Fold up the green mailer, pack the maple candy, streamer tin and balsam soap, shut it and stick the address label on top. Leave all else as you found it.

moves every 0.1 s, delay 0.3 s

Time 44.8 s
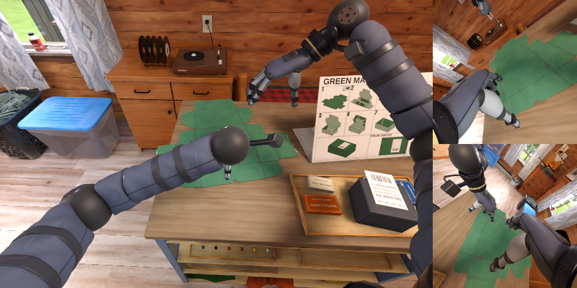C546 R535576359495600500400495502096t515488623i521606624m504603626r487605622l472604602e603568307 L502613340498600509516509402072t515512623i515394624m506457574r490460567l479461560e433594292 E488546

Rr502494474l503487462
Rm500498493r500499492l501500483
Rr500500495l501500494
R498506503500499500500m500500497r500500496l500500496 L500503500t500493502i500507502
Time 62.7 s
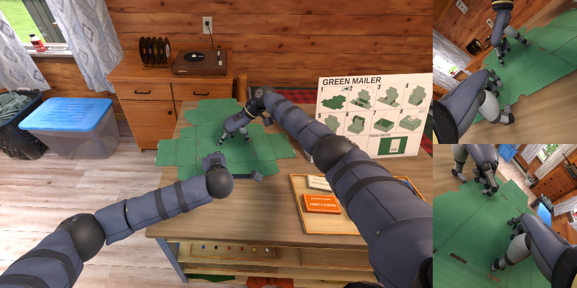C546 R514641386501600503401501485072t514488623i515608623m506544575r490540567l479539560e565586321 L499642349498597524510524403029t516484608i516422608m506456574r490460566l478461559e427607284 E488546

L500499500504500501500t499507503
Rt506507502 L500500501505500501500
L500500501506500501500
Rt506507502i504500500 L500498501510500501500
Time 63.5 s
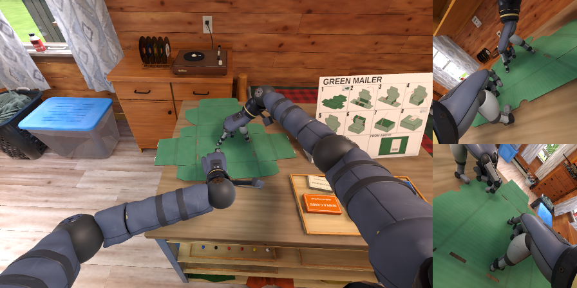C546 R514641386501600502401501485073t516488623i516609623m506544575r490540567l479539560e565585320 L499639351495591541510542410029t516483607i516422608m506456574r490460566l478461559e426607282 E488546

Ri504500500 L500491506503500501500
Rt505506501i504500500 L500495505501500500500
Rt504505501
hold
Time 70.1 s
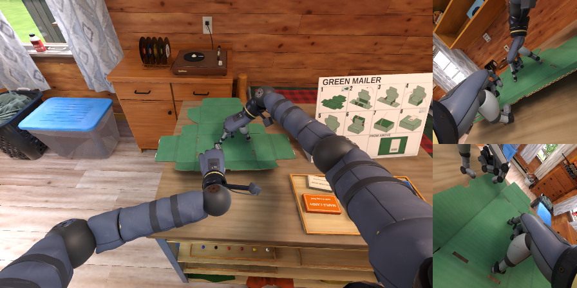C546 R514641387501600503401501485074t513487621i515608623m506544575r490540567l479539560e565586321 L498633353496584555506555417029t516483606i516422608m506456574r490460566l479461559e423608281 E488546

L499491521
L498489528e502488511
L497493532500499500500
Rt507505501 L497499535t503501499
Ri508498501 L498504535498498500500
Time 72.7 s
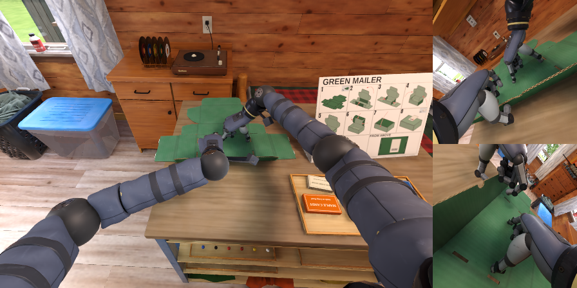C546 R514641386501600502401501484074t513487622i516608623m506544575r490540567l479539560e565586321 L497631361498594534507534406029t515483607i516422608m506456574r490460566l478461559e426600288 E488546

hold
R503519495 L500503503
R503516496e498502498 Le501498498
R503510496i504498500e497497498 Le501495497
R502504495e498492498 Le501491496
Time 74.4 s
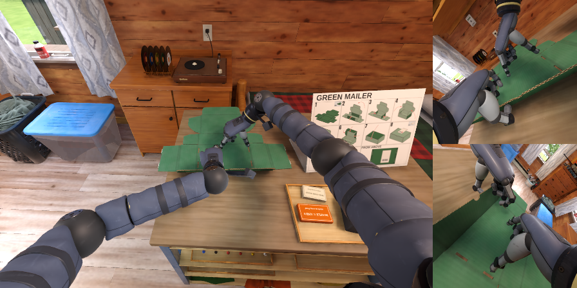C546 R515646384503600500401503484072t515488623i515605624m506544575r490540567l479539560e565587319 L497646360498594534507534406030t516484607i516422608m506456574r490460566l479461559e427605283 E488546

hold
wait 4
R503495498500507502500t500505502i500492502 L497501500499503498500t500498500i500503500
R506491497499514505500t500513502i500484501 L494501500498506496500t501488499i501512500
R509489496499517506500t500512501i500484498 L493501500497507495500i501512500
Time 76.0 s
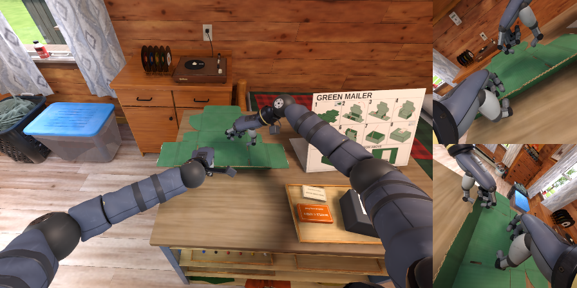C546 R520637381487599501404487526030t516514610i516574608m506544575r490540567l479539560e586593308 L493648360515596525493526404003t517467604i519442603m506457572r490460564l479461557e416603281 E488546

R507490495499516506500t500499499i500498500m500500499r500500499l501500500 L494502500498506496500t500496499i499503502m500500497r500500497l500500498
R506495491499517505500t500501499l501500500 L495501500498503497500t500500499i499500502m500500497l500500498
R505500486498517503500t500502499i500498500 Lt500501499i500499502m500500497r500499497l500499498
R505502484498516503500t500508498i501492497m500500498r500500498l500501498 Lt500501499i500498501m500500497
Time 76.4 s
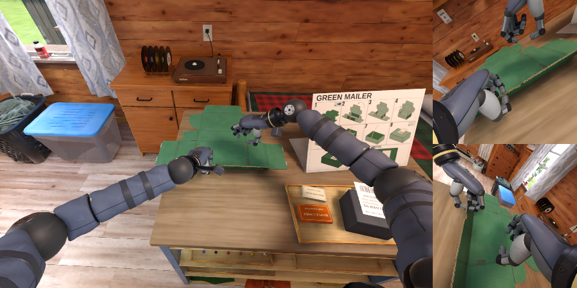C546 R523632379479598504415480549018t517522607i517568607m506544574r490540566l479539559e596593302 L491648360524595519485523404000t518463605i520447604m506456568r490460560l479460554e410601280 E488546

R505502484498516503500t500501500i500499500m500500501r500500501l499500500 Lt500499500i500501501m500499499r499498500
R505502483498517503500t500500501i499504501r500500501l500500501 Li500500502m500500501r499499502l500500501
R505502483498517503500i499505502 L500500500t500499501m500500503r500500503l500501503
R504502483498516503500 Lm500501504r500501503
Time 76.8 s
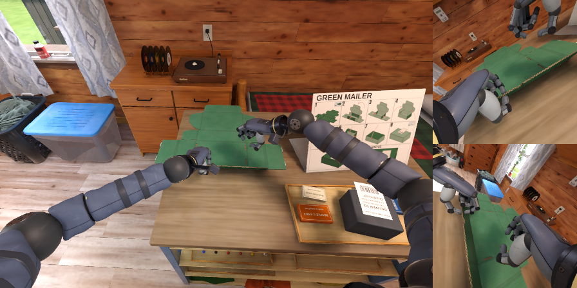C546 R525632373476597508430477568012t517527605i518563606m506543572r490540565l479539558e605592294 L490649360526595518484522404000t518465605i519445606m506456564r491459557l479459552e408600280 E488546

R504503484498516503500 Lm500500504r500501503l501501503
R505503484498517502500 Lm500500504r500500503
R505504484498517502500 Ll501500502
R504511486498516503500 Lm500500502r500500502l500500502
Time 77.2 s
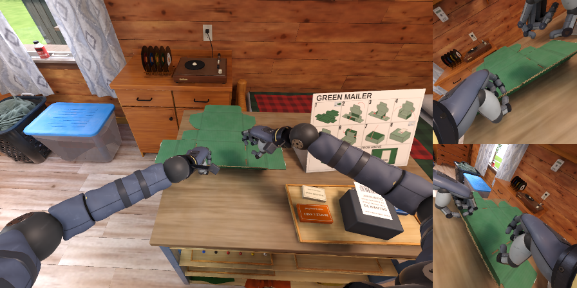C546 R527633366474596511450476583015t517525606i517568608m506543574r490540566l479539560e610593287 L490649360526595518484522404000t518464606i519445608m506456568r490459561l478460555e408600280 E488546

R503520489498515503500e497516486
R502533497499510501500 Lm500500501
R500540504 Lm500500501l500500501
R500529504500500500500 Lr500500501
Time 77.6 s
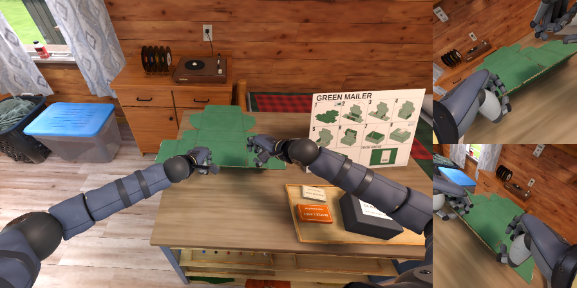C546 R529636360473595515472477593016t516525606i517568608m506543574r490540566l479539560e612597280 L490649360526595518484522404000t518464606i519445608m506456571r490459564l479461557e408600280 E488546

Lm500500501
Rt500499501 Lt500498499
hold
Rt500499502
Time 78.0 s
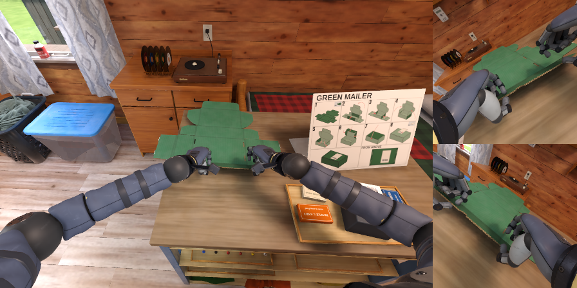C546 R529648361473595516478478595015t517526605i517568608m506543574r490540566l479539560e609604277 L490649360526595518484522404001t518466607i519444608m506456572r490459565l478461558e409600280 E488546

R500502501
L500499499i499501500
L500498498
hold
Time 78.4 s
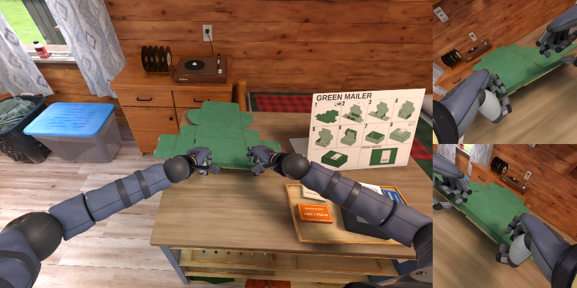C546 R529648361473595516478478595015t517526606i517568608m506543574r490540566l479539560e609604277 L490649360526595518484522404001t518467608i519445608m506456573r490459565l478461559e409600280 E488546

L500498500
Rt499499502 L500499500
hold
Rt500503501i501497500 Lt500496498i500502499
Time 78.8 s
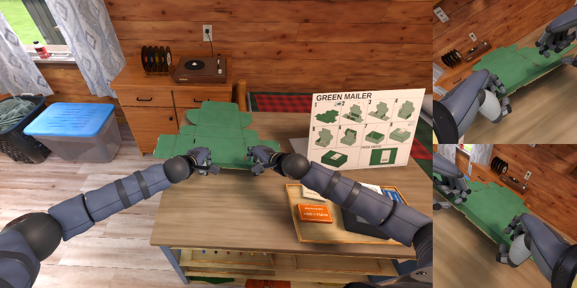C546 R529648361473595516478478595015t518525606i517568608m506543574r490540566l479539560e609604277 L490648360526595518484523404002t517467608i519444608m506456573r490459565l478461559e408600280 E488546

Rt500505500i501495500 Lt501490494i501507496m500500499r500500499l501500499
Lt502484491i503512493m500500497r500500497l501500497
Ri500495500 Lt503480487i504517489
Rt500501501i500495500 Lt503480487i503515491m500500497r500500497
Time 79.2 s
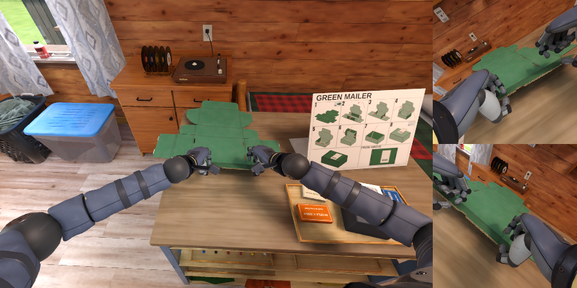C546 R529648361473595516478478595014t517526607i518567608m506543574r490540566l479539560e609604277 L490648360526595518484523404002t517467608i519444608m506456573r490459565l478461559e408600280 E488546

Rt500500501i500495500 Lm500500497r500500497l500500498
Rt500501502i500495500 Li503512493m500500497l500499498
Rt501502502i501495500 Lm500500497r500500497l500499498
Ri501495500
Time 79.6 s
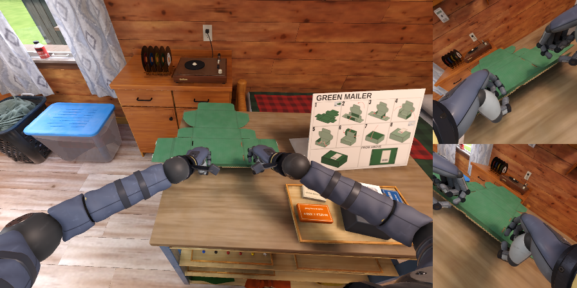C546 R529648361473595516478477595005t517532604i518561608m506543574r490540566l479539560e609604277 L490648360526595518484523404000t517465607i519447606m506456569r490459561l479461556e408601280 E488546

Rt501502502i501495500 Lt503480486m500500497r500499497l500499498
Rt500502502i500495499
Rt500502502
Rt500502503i500498500 Li502512494m500499499r499499499l500499499
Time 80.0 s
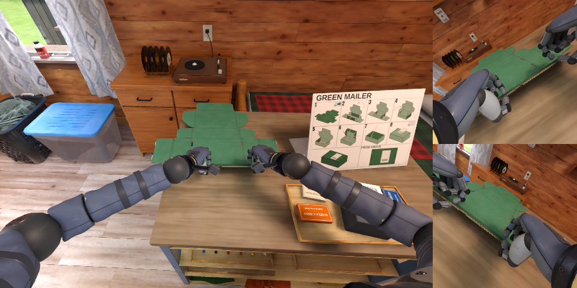C546 R530648361473595516478477595000t517535604i519555608m506543574r490540566l479539560e609604277 L490648360526595518484523404000t517465607i519447606m507456566r490459558l479460553e408601280 E488546

Ri500499500
Rt500501503
Rt501502502
hold
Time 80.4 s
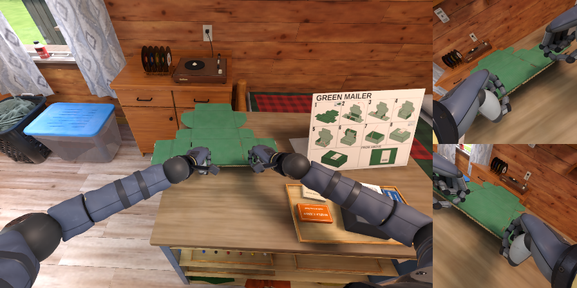C546 R530648361473595517478477595000t517539604i519552608m506543574r490540566l479539560e609604277 L490648360526595518484523404000t518464607i519447606m507456563r490458556l478458551e408601280 E488546

Rt501502502
hold
R498504500 L500501499
R491504495499499500500t501502502 L493501492
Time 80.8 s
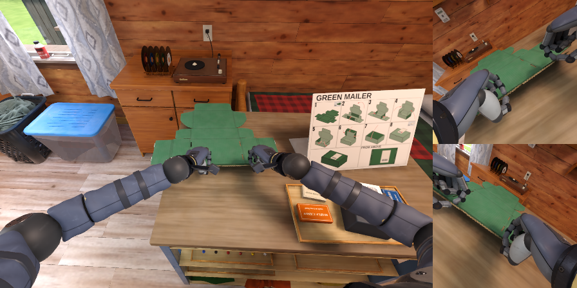C546 R530648361473595517478477595000t517541604i519552608m506543574r490540566l479539560e609604277 L490648360526595518484523404000t518464607i520447606m507455563r490458556l478458551e408601280 E488546

R482504487499498500500t501500500i501496497m500500499r500500499l500500499 L484501484500499500500e481499489
R476503482500497500500t502506496i502490493m500500497r500500497l500500498 L478500479500498500500e476500485
R476502479t503512493i504484489l500500497 L477500476499498501500
R478501479500498500500t503514492i503483489m500500497r500500497 L479500476499498501500t502480484i502512494r500499500
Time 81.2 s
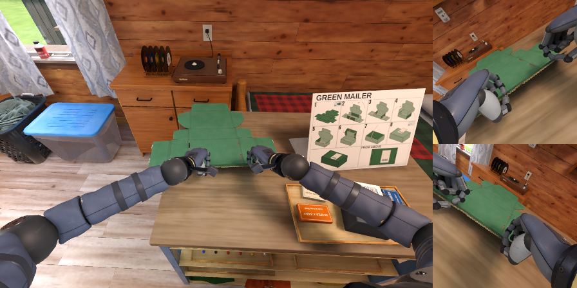C546 R527648359473595516478478595000t517542605i519553609m506543574r490540566l479539560e608604276 L487648357526595519485523404000t518465608i520447607m507455563r490458556l478458551e406601278 E487546

R480502479499497500500t502511494i502487492m500500497r500500497l501501497 L481500476499498500500
R481502478499497500500m500500497r500500497 L482501475499498500500
R482502476499497500500t503512493m500500497r500500497l501501498 L483500475
R483502475500497500500t503513492i503487491m500500497r500500497l500500498 L484500474499498500500
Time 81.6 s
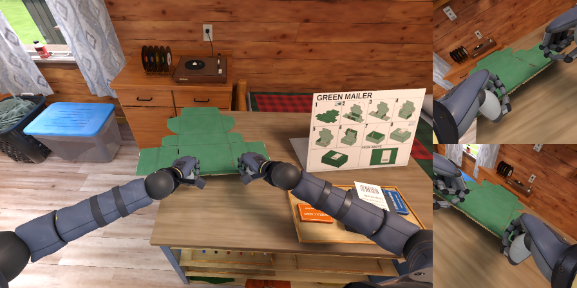C546 R518648351473595516475477594000t517541605i520550607m506543571r490540563l479539557e605609275 L479648348525595520488524404000t518464608i519447606m507455563r490457556l478458551e397602271 E488546

R484503475500497500500t503514492m500500497r500501498l500500498 L485500472499498500500
R486503474i503486490m500500497r499501498l500501498e496506493 L487501471499498500500e484498481
R487503473499497499500t503515491m500501498e497505492 L488501472499498501500
R488502473i503485489m500501498r500501498l500501499e497506491 L489501472499498501500
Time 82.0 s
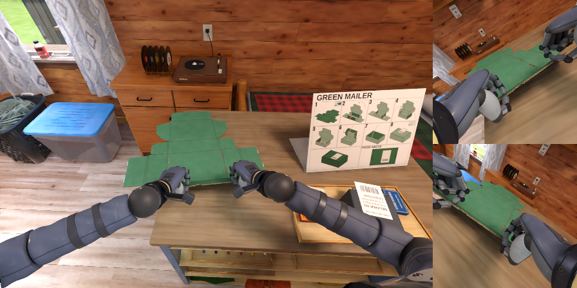C546 R511648341472595515471477593000t517541605i519550607m506544567r491540559l479540554e603613272 L472648336525595521492524403000t518464607i519447606m507455563r490457556l478458551e389603261 E488546

R489502474499497500500t504516490 L490501472498498500500i502512495
R493502482r500501499 L494500481
R497502492i503485489r499501499l500500499
L500501500499500500500
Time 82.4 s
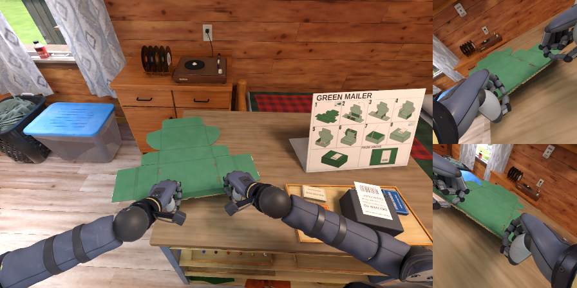C546 R506648331472595514468477592000t517542605i520550607m506545564r490542557l479541552e601615269 L467648324524595522495524403000t518464607i519447606m507455563r490457556l478458551e383602252 E488546

L501501501
hold
Rm500501499
R499497500501500500500t503512493i503489491m500500501r500500501l500500501
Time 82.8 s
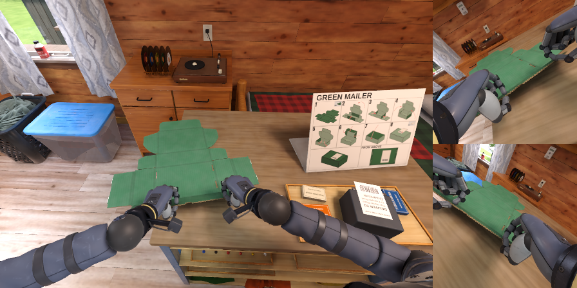C546 R505648327471595513467477592000t517542605i520550607m506545563r490543556l478541551e601616267 L465648321524595522496523403000t518464607i520447607m507455563r490457556l478458551e381602249 E488546

R498488499503500501500t502499500i500503498m500498503r500499504 Lt502480483i501511496
R497485497505501502500t500483501i498515500m500499508r501497506l501498505
R497489496507501503500t500479503i498519501m500499506r500499505l501498507
R496494496509501504500i498517501
R495498496509501504500t500490501i499511500m500500505r500500502l500500504
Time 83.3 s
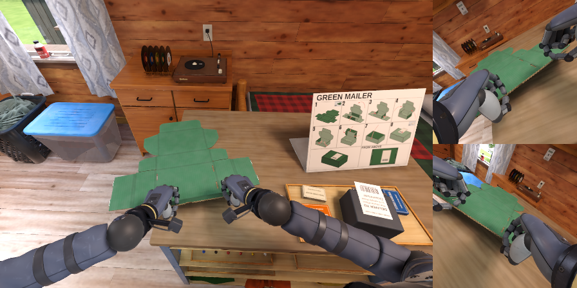C546 R504645327471594515467476591000t517542605i519551607m506544564r490542557l478541552e601616267 L466648321524595522496523403000t518464607i520447607m507455563r490457556l478458551e381602249 E488546

R495499496509502504500t500496499r500500502
R495499496509502504500r500500502
R495499496509502504500r500500502
R495500496509502504500
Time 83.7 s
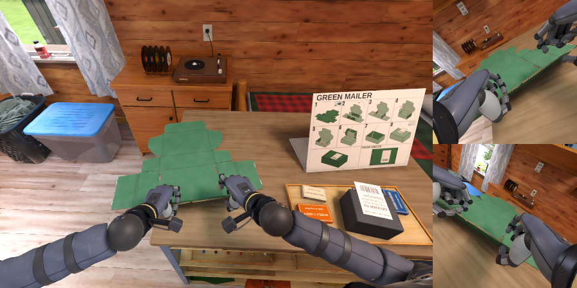C546 R502642326466591526470464588021t517521607i517572607m506543571r490541563l478539559e600619261 L466647321524595522496523403000t519463606i521446607m507455563r490457556l478458551e381602249 E488546

R495500496510502504500
R496500496510501504500
R495499496509501504500e491506477
R495500496509502504500e488506477
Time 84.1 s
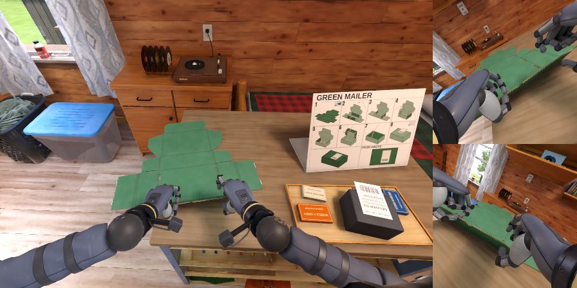C546 R500641325462584539475451583025t517519606i517574607m506543575r490541565l478539560e597623251 L466647321524595522496523403000t519463606i521446607m507455563r490457556l478458551e381602249 E488546

R496500497507502503500e490505481
Re495503490
hold
hold
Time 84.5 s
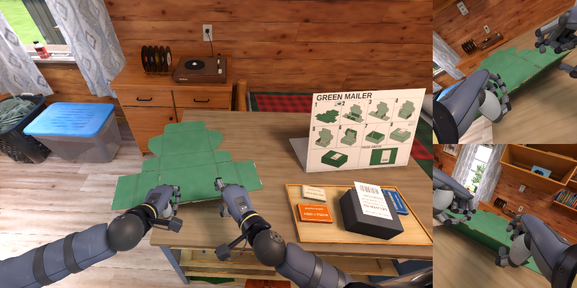C546 R498641324459576551480438576025t517519606i517574607m506543575r490540566l478539560e593625241 L466647321524595522496523403000t519463606i521446607m507455563r490457556l478458551e381602249 E488546

R501500501
R502502502496500498500t500504500i500495500
R503505504493500497500
R502508506492499497500t500504500i500495500
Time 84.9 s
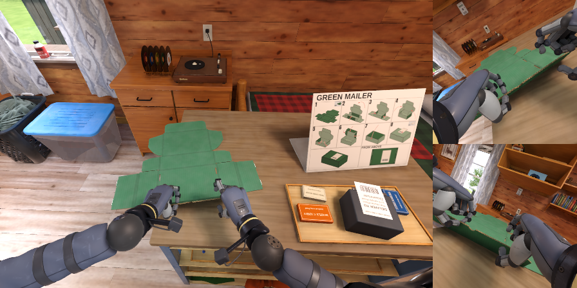C546 R497641323458574553482436575025t517519606i517574607m506543575r490540566l478539560e592626239 L466647321524595522496523403000t519463606i521446607m507455563r490457556l478458551e381602249 E488546

R501510507494499498500i500495500
R501510507497500499500t500503500
R500510506i500497500
R499510506t501503500
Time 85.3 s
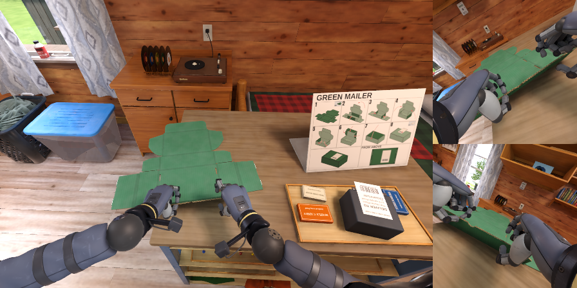C546 R498643325460580546479443580018t517523606i517569607m506543575r490540566l478539560e594625244 L466647321524595522496523403000t519463606i521446607m507455563r490457556l478458551e381602249 E488546

R499510506t500499500i500499500
R500507504t501503499i501496499m500500499r500500499l501500499
R500504502t500506498i501493497m500500497r500500497l501500497
Rt500508497i501493497
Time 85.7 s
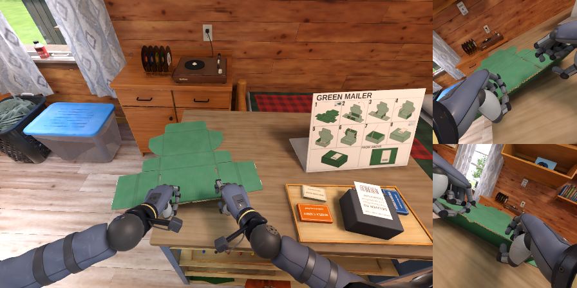C546 R498647328461580545479445581013t517527606i517566607m506544574r490540566l478539560e593626246 L466647321524595522496523403000t519463606i521446607m507455563r490457556l478458551e381602249 E488546

Rt500499501i499504502m500500501r500500503l500500501
Ri499506503r500499504
Rt500501502i500498502
Ri500495500r500500502
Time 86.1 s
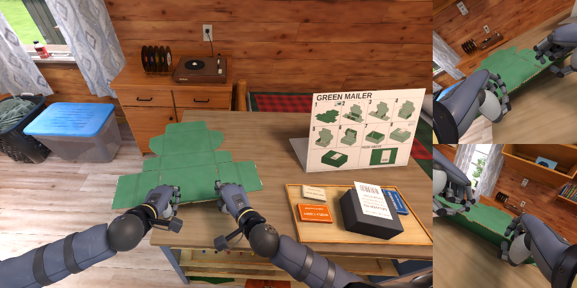C546 R498648328461580545479445581004t517532604i519559605m506544572r490541562l479540557e592626246 L466648321524595522496523403000t519463606i521446607m507455563r490457556l478458551e381602249 E488546

Rt500504500
Rt500504500i500495500
Rt500499500
Rt500498500i500495500
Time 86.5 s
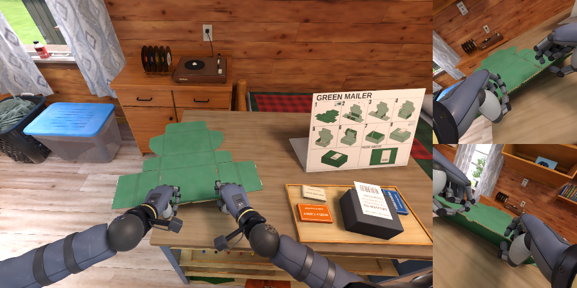C546 R498648328461580545479445581004t517532606i518560608m506544574r490540565l479540559e592626247 L466648321524595522496523403000t519463606i521446607m507455563r490457556l478458551e381603249 E488546

Ri501495500
Rt500500499i500499499
Rt501506497i501496497m500500499r500500499l500500499 Lt502481484
Rt502513495i502491494m500500497r500500497l500500497
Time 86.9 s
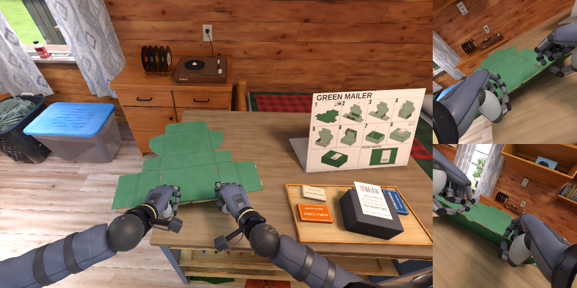C546 R498648328461580545479445581002t517532607i519555608m506544574r490541565l479540559e592626246 L466648321524595522496523403000t519463606i521446607m507455563r490457556l478458551e381603249 E488546

Rt502517492i503486491
R500500500500500500500t502517491m500500497r500500497l501501497
Rt502518490i503488492m500500497r500500497
Rm500500497l501501498
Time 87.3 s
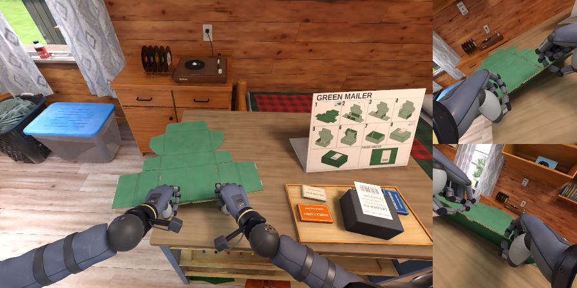C546 R498649328461581545479445581000t518535605i520550605m507544572r490541564l478540557e592626246 L466648321524595522496523403000t519463606i521446607m507455563r490457556l478458551e381602249 E488546

Rm500500497r500500497l500500498
R500501501i503487491m500500497l500500498
Rm500500497r500500497l500500498
hold
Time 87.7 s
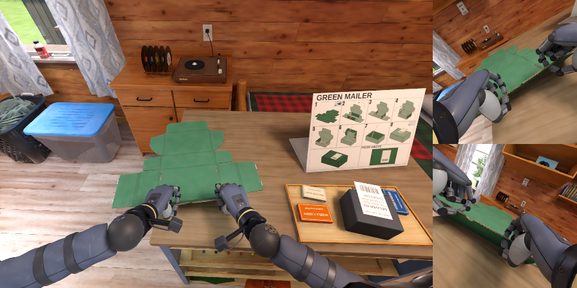C546 R498649328461581544478445581000t518535606i520550606m507544569r490542561l479541555e592626247 L465648321524595522496523403000t519463606i521446607m507455563r490457556l478458551e381602249 E488546

Rt502518489m500500497r500501497l500501498
hold
R504501499 L504501497
R508501496 L508501494
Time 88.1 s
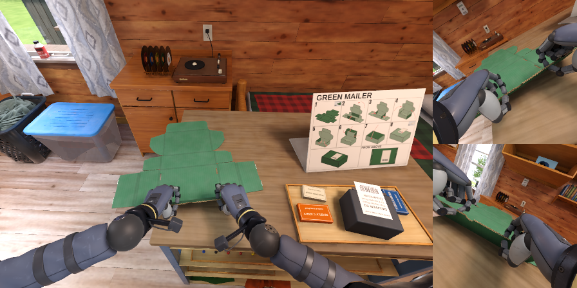C546 R498649328461581544479445581000t518535606i520549606m507546567r490542558l479541552e592626247 L465648321524595522496523403000t519463606i521446607m507455563r490457556l478458551e381602249 E488546

R511501494 L511501493
R511500493m500500498 L512501493
R511501493 L512501493
R510501494 L511501493
R507501496 L507501495
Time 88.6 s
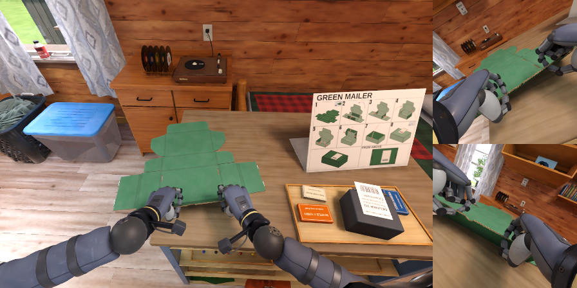C546 R501649326461581545478445581000t518535606i520549606m507546565r490543557l478542551e595625244 L468648319524595522496523403000t519463606i521446607m507455563r490457556l478458551e383604249 E488546

Rm500498499
L501501499499500501500
hold
hold
